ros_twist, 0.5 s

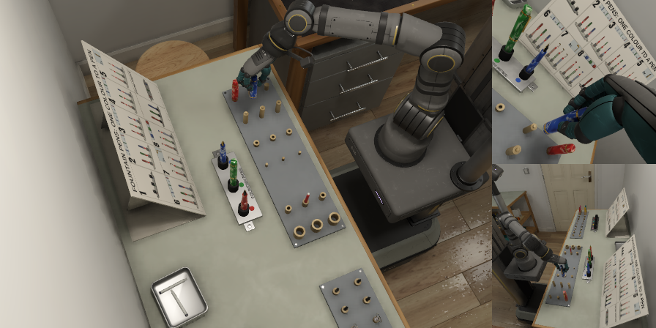R 439 -194 1030, -1 0 -100, 100 0 -1, 11, tips 13 27 104, 18 50 105, 3 51 105. Base. Camera 776 476 2148, -19 -39 -90, -92 38 3

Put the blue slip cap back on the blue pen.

twist: {linear: {x: 0.087, y: 0.115, z: 0.049}, angular: {x: 0.00, y: 0.00, z: 0.00}}
gripper: {position: 0.000}
thumb: {thumb_x: -0.003, thumb_y: -0.002, thumb_z: 0.000}
index: {index_x: 0.000, index_y: 0.000, index_z: 0.000}
middle: {middle_x: 0.000, middle_y: 0.000, middle_z: 0.000}
cmd_vel: {linear: {x: 0.000, y: 0.000}, angular: {z: 0.000}}
